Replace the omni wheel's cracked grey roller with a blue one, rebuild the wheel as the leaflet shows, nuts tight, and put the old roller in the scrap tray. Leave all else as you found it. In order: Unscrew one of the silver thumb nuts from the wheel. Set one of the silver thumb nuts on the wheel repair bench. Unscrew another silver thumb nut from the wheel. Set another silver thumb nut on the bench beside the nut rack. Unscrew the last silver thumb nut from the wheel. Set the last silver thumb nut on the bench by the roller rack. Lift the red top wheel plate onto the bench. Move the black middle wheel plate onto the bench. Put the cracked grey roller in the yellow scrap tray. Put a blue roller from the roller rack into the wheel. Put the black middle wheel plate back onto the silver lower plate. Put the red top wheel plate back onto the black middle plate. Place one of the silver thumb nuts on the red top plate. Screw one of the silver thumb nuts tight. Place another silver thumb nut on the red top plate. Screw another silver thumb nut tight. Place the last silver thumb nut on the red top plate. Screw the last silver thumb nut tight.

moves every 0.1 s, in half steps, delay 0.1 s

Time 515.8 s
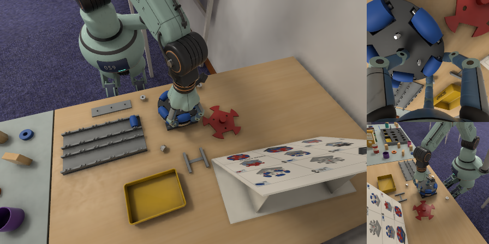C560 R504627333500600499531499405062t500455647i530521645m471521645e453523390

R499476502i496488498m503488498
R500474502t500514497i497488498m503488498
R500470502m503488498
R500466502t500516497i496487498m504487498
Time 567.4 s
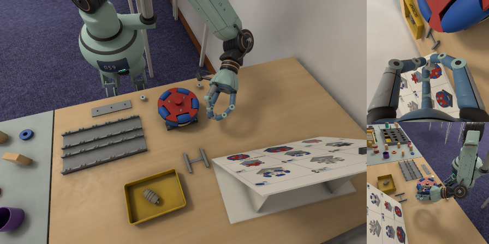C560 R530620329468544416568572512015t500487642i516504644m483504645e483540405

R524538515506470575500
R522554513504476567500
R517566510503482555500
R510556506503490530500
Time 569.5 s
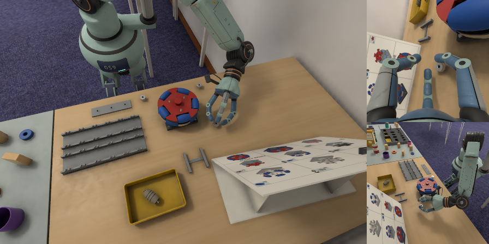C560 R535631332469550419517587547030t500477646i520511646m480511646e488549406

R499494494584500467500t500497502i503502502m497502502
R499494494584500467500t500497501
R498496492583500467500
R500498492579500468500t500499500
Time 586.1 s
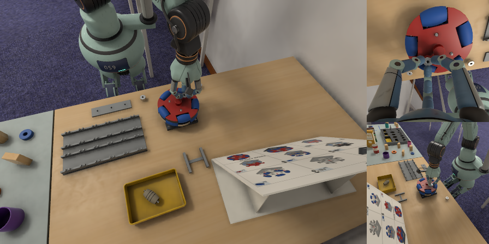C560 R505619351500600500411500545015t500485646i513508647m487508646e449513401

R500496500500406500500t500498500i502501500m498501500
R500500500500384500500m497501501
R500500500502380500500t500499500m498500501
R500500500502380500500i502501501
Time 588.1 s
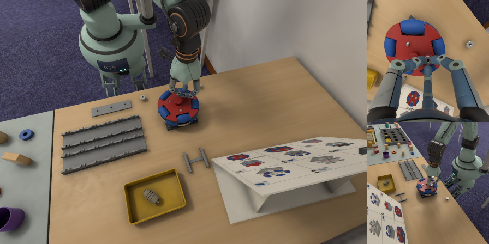C560 R505618351500600500586500552014t500485646i513507647m487507646e449512401

R500500500500380498500
R500500500500380498500
R500500500500380500500
R500500500500378500500
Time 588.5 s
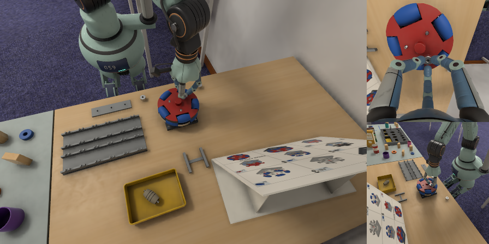C560 R505618351500600500501500600014t500485646i513507647m487507646e449513401

R500500500500386500500
R500500500500428500500
hold
hold
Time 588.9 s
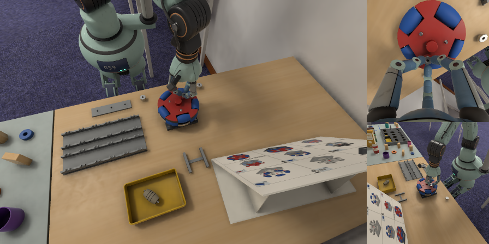C560 R505618351500600500441500581014t500485646i513507647m487507646e449513401

hold
R500508500
R500516500500508500500
R500512500500550500500
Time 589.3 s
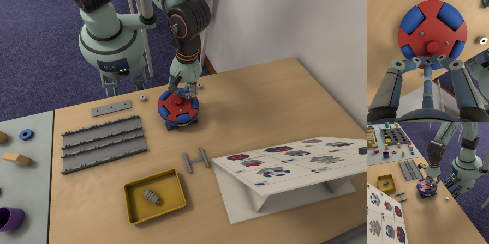C560 R505619351500600500441500580014t500485646i513507647m487507646e449513401

R500508500500594500500
R500508500500616500500t500499500
R500508500500622500500m499499501
R500508500500622502500
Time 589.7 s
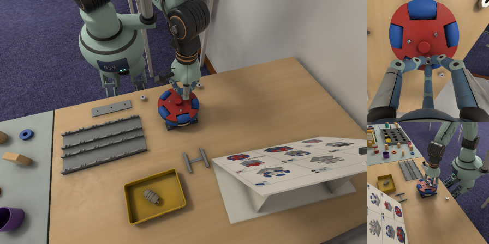C560 R505619351500600500504500600014t500485646i514507647m488508646e449513400

R500506500500624502500i499501500
R500506500500624502500t500500501
R498508500500622502500m498499502
R498508500500622502500
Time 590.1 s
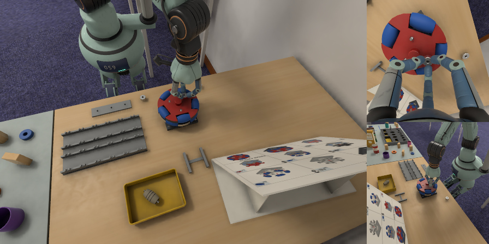C560 R506619351500600500581500558014t500485647i514507647m488508646e449513400

R500508500500620500500
R500508500500622500500i499501499
R498506500500622502500m498498501
R498508500500622502500
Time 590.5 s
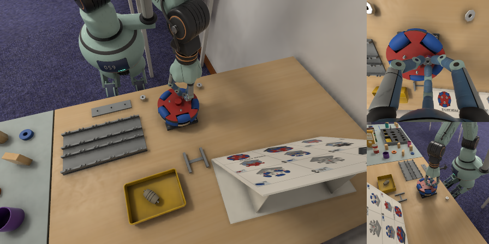C560 R505619351500600499596499473015t500484647i514508647m487508647e449513400

R500508500500622502500m498498500
R500506502500622500500t500501500i498500500
R500506502500622500500t500501499m500499499
R500506500500622500500i498499500m501499499
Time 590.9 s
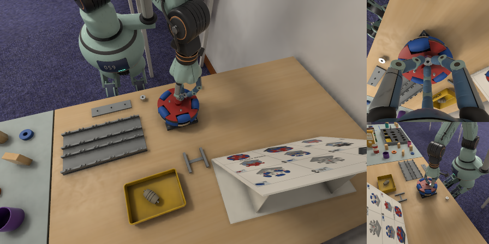C560 R505619351500600500528500404016t500485647i513509646m485507648e449513400

R500506500500622500500m502499499
R500506500500624500500
R500506500500622502500m503500499
R500506500500622502500
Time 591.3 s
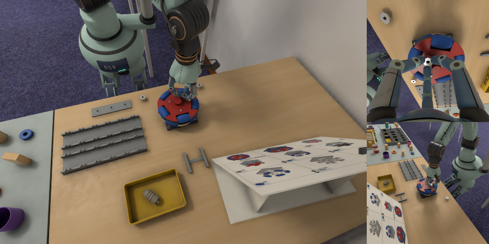C560 R505619351500600500452500412016t500485646i513508646m485507647e449513400

R500506500500622502500t500501500i498499500m504500499
R500506500500622500500
R500506500499622502500
R500506500500624502500i498498500m504499498
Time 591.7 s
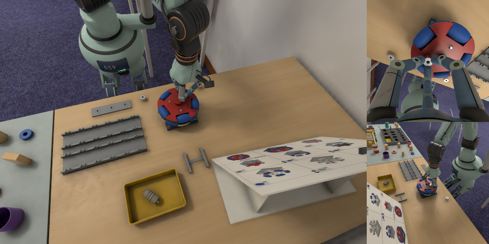C560 R505619351501600500401501483016t500485646i513508647m485508647e449513400

R500504500500612502500t500501500m504499498
R498498500500572500500m504499498
R500492500500518500500t500499500i499500500m502500499
R500492500500456500500i500500499
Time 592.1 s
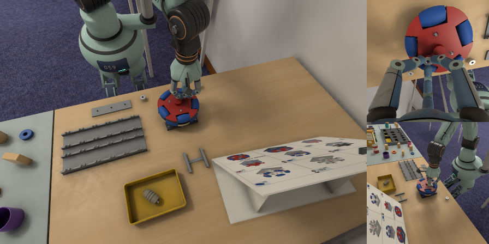C560 R505619351501600500411500546014t500485647i513507647m488507646e449513400

R500496500500406500500i501501499m498501500
R500498500500384500500t500499500i502501500m497501501
R500500500500378500500
R500500500502380500500
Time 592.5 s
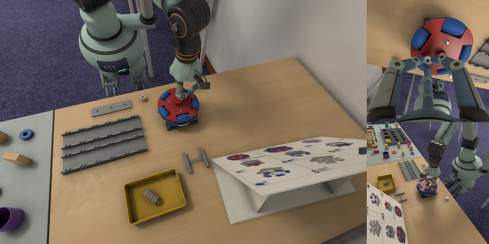C560 R505618351500600500402500479016t500483647i514508646m487508646e449513401

R500500500502382500500t500501500i499500500m500499500
R500500498500380498500t500505498i494497497m506497497
R500500500500380498500t500501500i499500500m501500500
R500500500502380500500t500505498i493496497m507496497
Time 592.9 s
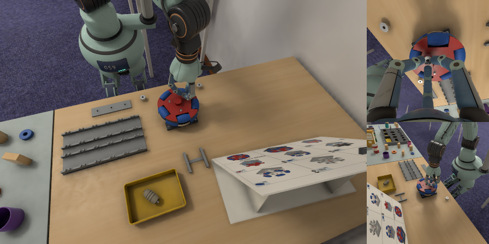C560 R505618351500600499455500411011t500486646i511507645m488507645e449513401

R500500500502380500500t500499501i502501502m498501502
R500500500500380500500i502501501
R500500500500382498500
R500500500502380500500
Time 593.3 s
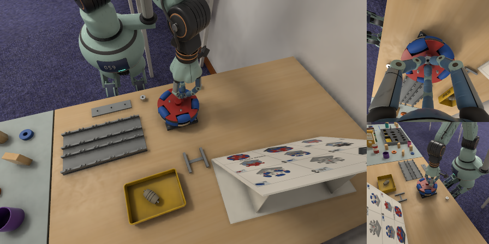C560 R505618351500600500542500409012t500486646i512507646m488507647e449513401

R500500500502378500500m499500500
R500500500500378500500
R500500500500382498500
R500500500500380498500
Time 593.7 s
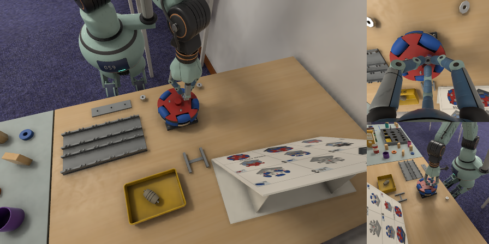C560 R505618351500600500599500488014t500485647i513507646m487507647e449513401

R500500500500380500500
R500500500500380500500
R500502500500380500500
R500500500500380500500
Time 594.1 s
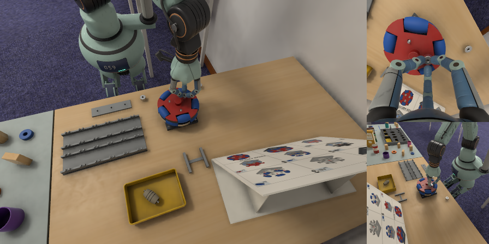C560 R505618351500600500578500562014t500485647i513507646m487507647e449513401

R500500500500380500500
R500500500502380500500
R500500500502382500500
R500500500500380498500
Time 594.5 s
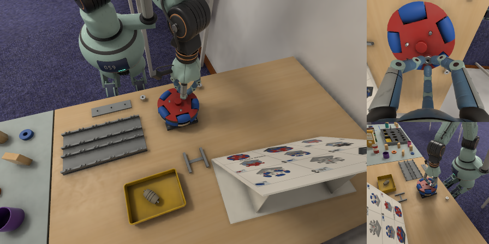C560 R505618351500600500501500600014t500485647i513508646m487507647e449513401

R500500500500388498500
R500500500500430500500
R500500500500474500500
hold
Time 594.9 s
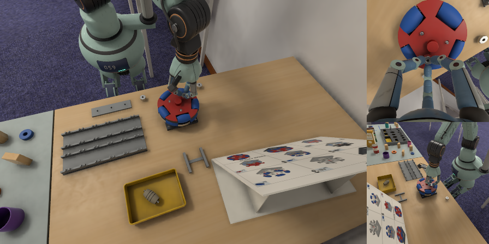C560 R505618351500600500440500580014t500485647i513508646m487507647e449513401

hold
R500508500
R500516500500508500500
R500512500500550500500
R500508500500596500500
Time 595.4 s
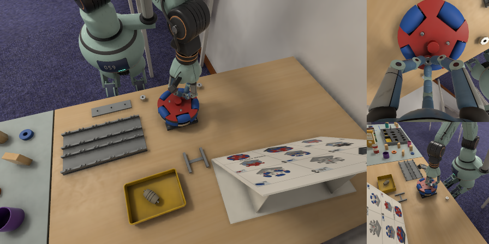C560 R505619351500600500441500581014t500485647i513507646m487508646e449513400

R500508500500616502500
R500506500500620502500
R500506500500624502500
R498506500500622502500i500501501
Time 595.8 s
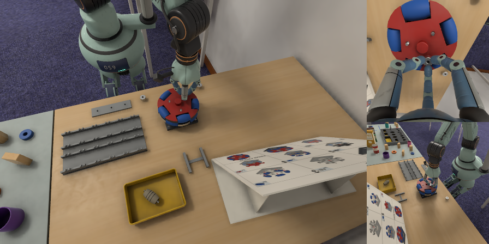C560 R505619351500600500516500599014t500485647i513507646m487508646e449513400

R498506500500620502500
R500506500500622502500
R500506500500622502500
R498506500500622502500i499500500
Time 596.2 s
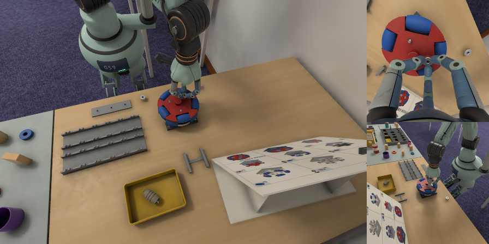C560 R505619351500600500592500539015t500485647i514508647m487508646e450513400

R498506500500620500500m499498501
R500506500498622500500
R500506500500622502500
R500506500500622502500i498500500
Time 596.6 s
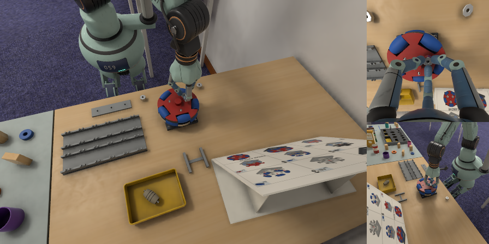C560 R505619351500600499593499463015t500485647i514508647m487508647e449513400

R498506500500622502500i498500499m499498500
R499506502500622500500
R500506502500622500500
R500506500500620502500
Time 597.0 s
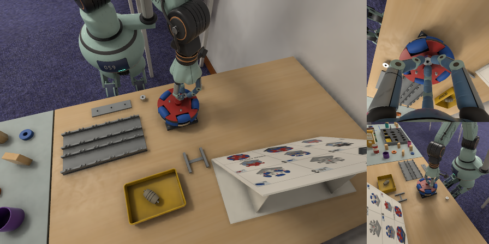C560 R505619351500600500528500404015t500485647i514508647m487507647e449513400

R500506500500622502500i498500499
R500506500500622500500
R500506500500624500500
R500506500500624502500m500499500
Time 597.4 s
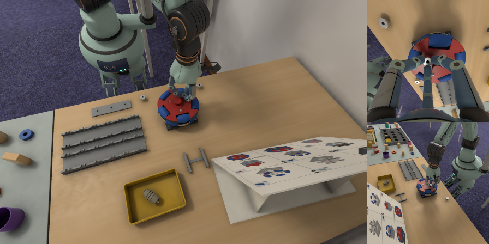C560 R505619351500600500443500418015t500484647i513508646m486507647e449513400

R500506500499622502500
R500506500499624502500i498499500
R500506500500622500500t500501499
R500504500500612500500m501499500
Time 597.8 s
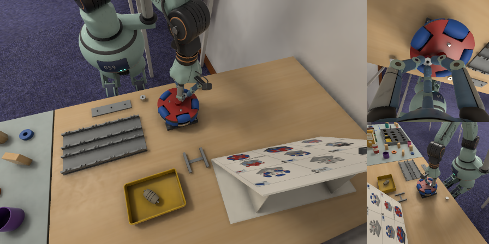C560 R505619351500600500400500495015t500485647i513508646m486507647e450513400

R500498500500572500500
R500492500500520502500t500499500i501500500m499500500
R500492500500456500500m499500499
R500496500500406500500i502501500
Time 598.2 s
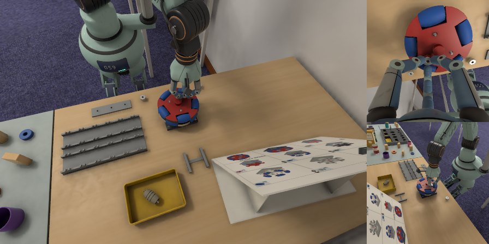C560 R505619351500600500411500545014t500485646i512508647m486507647e449513400

R500498500500384500500t500499500m499501500
R500500500500382498500
R500500500500378498500
R500500500500380500500i499499500m501500500
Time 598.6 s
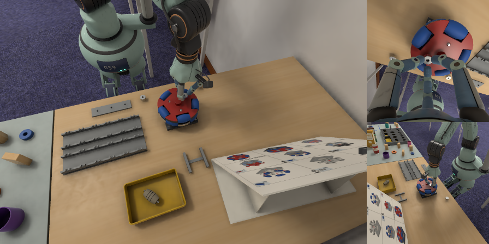C560 R505618351500600500405500469017t500483646i514508647m485508646e449513401

R500500500502382500500t500504498i494496497m506497497
R500500500502380500500t500502500i499499500m502499500
R500500500501380498500t500505498i493496497m506496497
R500500500500378498500t500509496i488493493m512493493
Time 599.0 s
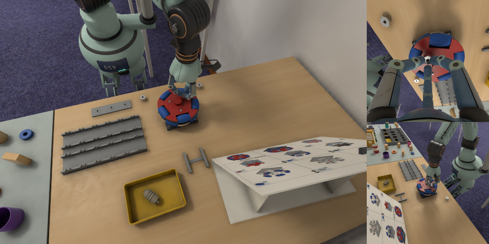C560 R505618351500600500465500406011t500486645i511506645m489506645e449513401

R500500500500378500500t500499501i502501501m498501501
R500500500500378500500
R500502500502382500500
R500500500502380500500
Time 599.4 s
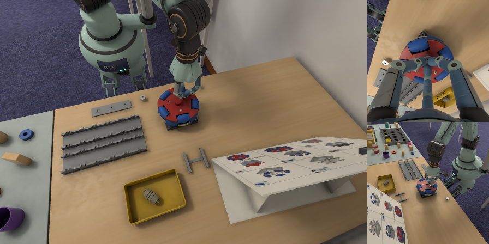C560 R505618351500600500552500415008t500487645i510505645m490505645e449513401

R500500500500380500500
R500500500500380498500
R500500500500380498500
R500500500500378500500
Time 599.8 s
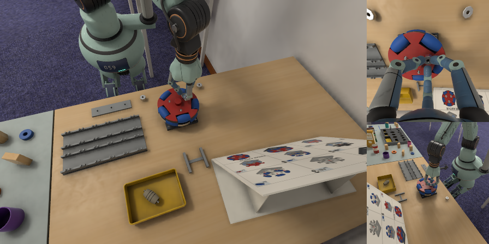C560 R505618351500600500600500498013t500485646i513507646m487507646e449513401

R500500500500378500500
R500500500500380500500
R500500500500380500500
R500500502502378500500
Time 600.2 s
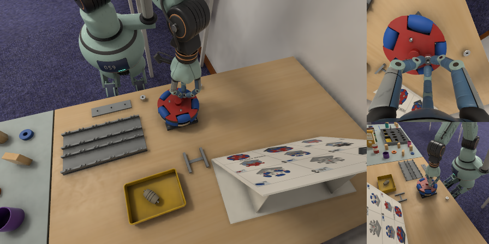C560 R505618351500600500572500570013t500485646i513507646m487507646e449513401

R500500500502378500500
R500500500500380498500
R500500500500380498500
R500500500500388500500
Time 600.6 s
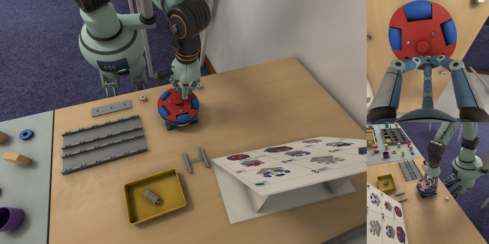C560 R505618351500600500489500599013t500485646i513507646m487507646e449513401

R500500500500428500500
hold
hold
R500500500500500500500
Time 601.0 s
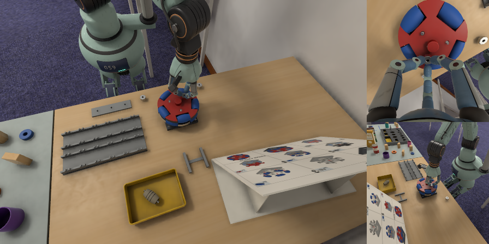C560 R505618351500600500440500580013t500485646i513507646m487507646e449513401

hold
R500502500
R500510500
R500516498500508500500
R500512498500548500500
R500508500500592500500
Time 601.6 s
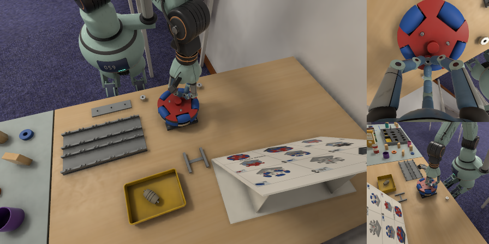C560 R505619351500600500441500581013t500485646i512507646m487507646e449513400

R502508500500616500500i501501501
R502508500500620502500i501502501
R500508500500620502500
R500508500500618502500
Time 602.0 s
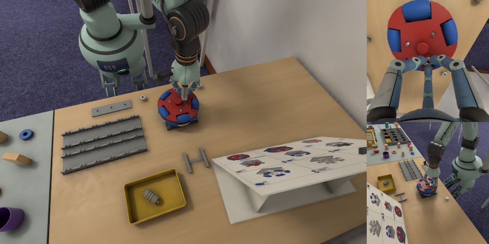C560 R505619351500600500514500599014t500485646i513506646m487509646e450513400

R500506500500618500500i501502502m500498501
R500506500498620500500
R500508500500618502500i500503502m499498501
R500506500500618502500
